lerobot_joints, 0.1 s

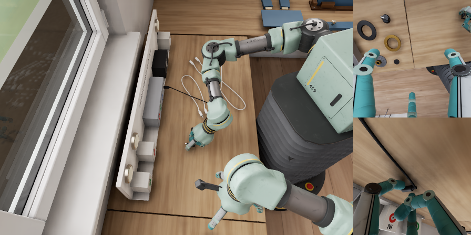R joints 77 22 -95 100 -159 98 150, 563 -66 721, 43 -4 -90, 11 99 1, 29, tips 0 -25 140, -18 -10 95, -19 11 146. L joints 115 35 -102 77 -112 120 -89, 561 243 991, 0 0 -100, 0 -100 0, 142, tips 0 82 147, 71 -41 147, -71 -41 147. Torso joints 235. Base. Camera 716 338 1690, -11 -50 -86, -96 29 -4
{"right_j1.pos": 76.9, "right_j2.pos": 21.6, "right_j3.pos": -94.8, "right_j4.pos": 100.2, "right_j5.pos": -159.4, "right_j6.pos": 97.6, "right_j7.pos": 150.3, "right_grip.pos": 20, "right_thumb_x.pos": 0.0, "right_thumb_y.pos": -24.7, "right_thumb_z.pos": 139.8, "right_index_x.pos": -17.9, "right_index_y.pos": -10.1, "right_index_z.pos": 95.1, "right_middle_x.pos": -19.3, "right_middle_y.pos": 10.9, "right_middle_z.pos": 146.2, "left_j1.pos": 114.6, "left_j2.pos": 35.0, "left_j3.pos": -101.9, "left_j4.pos": 77.1, "left_j5.pos": -111.8, "left_j6.pos": 119.5, "left_j7.pos": -89.5, "left_grip.pos": 100, "left_thumb_x.pos": 0.0, "left_thumb_y.pos": 82.0, "left_thumb_z.pos": 146.6, "left_index_x.pos": 71.1, "left_index_y.pos": -41.0, "left_index_z.pos": 146.5, "left_middle_x.pos": -71.1, "left_middle_y.pos": -41.1, "left_middle_z.pos": 146.5, "t1.pos": 235.4, "forward.pos": 0.0, "left.pos": 0.0, "turn_left.pos": 0.0}

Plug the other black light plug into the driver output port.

{"right_j1.pos": 76.8, "right_j2.pos": 21.5, "right_j3.pos": -94.8, "right_j4.pos": 99.9, "right_j5.pos": -159.4, "right_j6.pos": 97.4, "right_j7.pos": 150.2, "right_grip.pos": 20, "right_thumb_x.pos": 0.0, "right_thumb_y.pos": -25.0, "right_thumb_z.pos": 139.9, "right_index_x.pos": -17.8, "right_index_y.pos": -10.0, "right_index_z.pos": 95.1, "right_middle_x.pos": -19.6, "right_middle_y.pos": 11.0, "right_middle_z.pos": 146.3, "left_j1.pos": 114.6, "left_j2.pos": 35.0, "left_j3.pos": -101.9, "left_j4.pos": 77.1, "left_j5.pos": -111.8, "left_j6.pos": 119.5, "left_j7.pos": -89.5, "left_grip.pos": 100, "left_thumb_x.pos": 0.0, "left_thumb_y.pos": 82.0, "left_thumb_z.pos": 146.6, "left_index_x.pos": 71.1, "left_index_y.pos": -41.0, "left_index_z.pos": 146.5, "left_middle_x.pos": -71.1, "left_middle_y.pos": -41.1, "left_middle_z.pos": 146.5, "t1.pos": 235.4, "forward.pos": 0.1, "left.pos": 0.1, "turn_left.pos": 0.0}
